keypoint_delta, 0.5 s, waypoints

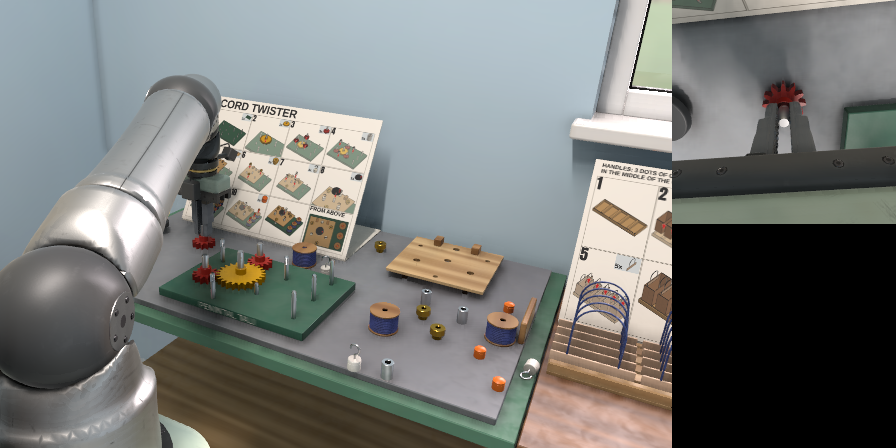R -253 489 1147, 0 100 0, 89 0 -45, 11. Base. Camera 539, 2 38 93, 100 -5 0

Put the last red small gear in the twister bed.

R502437497509499496490499506 B500500500
